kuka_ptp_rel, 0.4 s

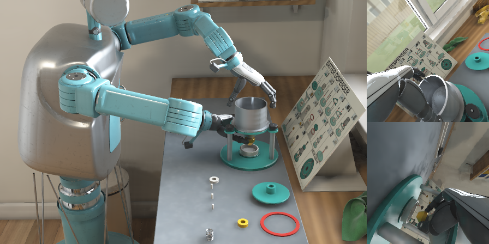R joints 99 22 -118 116 -4 -80 37, 584 -62 76, 83 -41 -37, 45 89 2, 15, tips 15 26 125, 15 67 126, 6 45 62. L joints 116 3 -93 80 69 -76 71, 590 -64 193, -1 0 -100, -99 16 1, 96, tips 15 18 121, 21 -117 116, 4 -111 123. Torso joints 200. Base. Camera 448 -1522 865, -4 89 -45, 100 3 -3

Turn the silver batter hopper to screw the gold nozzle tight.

R: PTP_REL {A1 -0.12, A2 -0.15, A3 -0.02, A4 -0.25, A5 0.00, A6 0.08, A7 0.02}
R: GRIP(0.1)
L: PTP_REL {A1 -0.86, A2 -10.83, A3 0.51, A4 -13.10, A5 -1.37, A6 -17.57, A7 22.47}
L: GRIP(90.3)
L: SET_thumb({thumb_x -0.3, thumb_y -6.8, thumb_z 1.8})
L: SET_index({index_x -0.3, index_y 14.6, index_z 7.9})
L: SET_middle({middle_x 0.0, middle_y 13.2, middle_z 2.2})
